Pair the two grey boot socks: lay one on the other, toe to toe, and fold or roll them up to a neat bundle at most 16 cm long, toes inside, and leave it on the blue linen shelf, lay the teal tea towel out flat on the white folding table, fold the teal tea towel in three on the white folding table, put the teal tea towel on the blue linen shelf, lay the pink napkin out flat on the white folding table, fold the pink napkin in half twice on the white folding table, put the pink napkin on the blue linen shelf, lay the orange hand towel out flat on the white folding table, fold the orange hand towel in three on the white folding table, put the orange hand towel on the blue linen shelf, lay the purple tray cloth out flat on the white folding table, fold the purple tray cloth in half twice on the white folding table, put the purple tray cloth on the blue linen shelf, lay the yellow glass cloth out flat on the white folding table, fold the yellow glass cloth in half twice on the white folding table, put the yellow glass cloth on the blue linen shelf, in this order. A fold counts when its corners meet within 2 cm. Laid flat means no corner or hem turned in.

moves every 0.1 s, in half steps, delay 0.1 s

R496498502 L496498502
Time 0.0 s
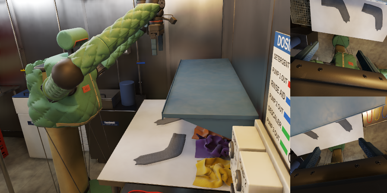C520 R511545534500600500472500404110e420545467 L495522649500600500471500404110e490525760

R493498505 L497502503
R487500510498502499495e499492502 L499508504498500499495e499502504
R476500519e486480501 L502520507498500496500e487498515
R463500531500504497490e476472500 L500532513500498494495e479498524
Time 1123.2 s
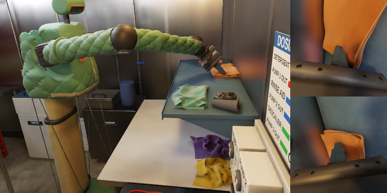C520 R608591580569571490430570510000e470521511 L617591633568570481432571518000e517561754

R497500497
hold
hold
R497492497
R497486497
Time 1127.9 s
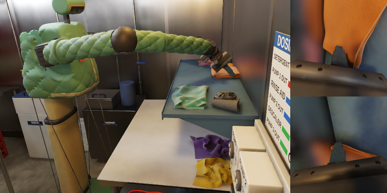C520 R616590568566575492426566509000e470523510 L617590633569570481432571518000e516560754

hold
R496500499
hold
R496500499
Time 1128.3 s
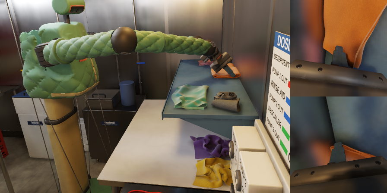C520 R616591568566575492426566509000e470523510 L617590633569570481432571518000e516560754

hold
R497500497
R497500497
hold
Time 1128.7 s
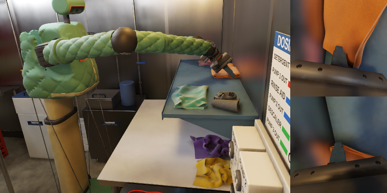C520 R616592568566575492426567509000e470524510 L617590633569570481432571518000e516560754

hold
R498500499
R501500498
R504498498
R505498497
R507500498
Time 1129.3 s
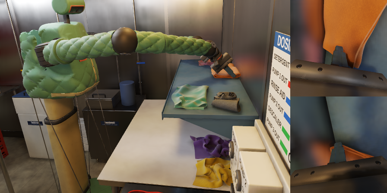C520 R617592568566575492426567509000e471524511 L617590633569570481432571518000e517560754

R507500498
R507498498
R504498498
R504500498
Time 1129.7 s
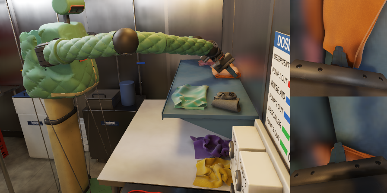C520 R619592568566575492426567509000e472525513 L617590633569570481432571518000e517560754

hold
hold
R498498499
hold
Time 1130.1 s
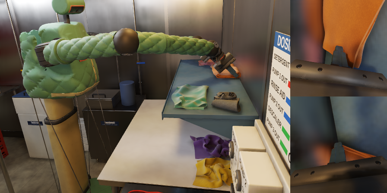C520 R620592568566575492426567509000e472525513 L617590633569570481432571518000e517560754

hold
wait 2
R494492498
R492484494
R491478492
